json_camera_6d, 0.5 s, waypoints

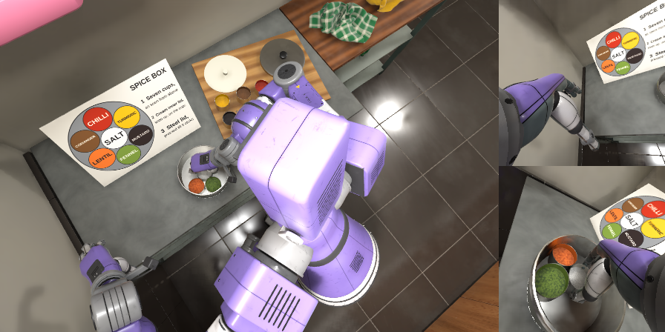R -165 21 1039, -6 25 97, -100 1 -6, 34, tips 15 13 124, 15 80 125, 6 45 63, -10 43 56. L -316 222 685, -5 25 97, 84 54 -9, 96, tips 15 12 123, 21 -106 124, 4 -106 125, -13 -107 122. Base. Camera 1060, 5 -25 -97
{"right": {"position": [-0.165, 0.021, 1.039], "rotation": [0.025, 0.967, -0.253, -0.998, 0.010, -0.062], "gripper": 0.034, "thumb": [0.015, 0.013, 0.124], "index": [0.015, 0.080, 0.125], "middle": [0.006, 0.045, 0.063], "ring": [-0.010, 0.043, 0.056]}, "left": {"position": [-0.316, 0.222, 0.685], "rotation": [0.542, -0.805, 0.240, 0.839, 0.536, -0.094], "gripper": 0.096, "thumb": [0.015, 0.012, 0.123], "index": [0.021, -0.106, 0.124], "middle": [0.004, -0.106, 0.125], "ring": [-0.013, -0.107, 0.122]}, "base": [0.000, 0.000, 0.000]}

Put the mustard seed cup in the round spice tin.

{"right": {"position": [-0.165, 0.021, 1.040], "rotation": [0.025, 0.967, -0.253, -0.998, 0.010, -0.063], "gripper": 0.043, "thumb": [0.015, 0.008, 0.124], "index": [0.015, 0.085, 0.125], "middle": [0.006, 0.045, 0.069], "ring": [-0.010, 0.040, 0.063]}, "left": {"position": [-0.316, 0.222, 0.685], "rotation": [0.542, -0.805, 0.241, 0.839, 0.537, -0.094], "gripper": 0.096, "thumb": [0.015, 0.012, 0.123], "index": [0.021, -0.106, 0.124], "middle": [0.004, -0.106, 0.125], "ring": [-0.013, -0.107, 0.122]}, "base": [0.000, 0.000, 0.000]}
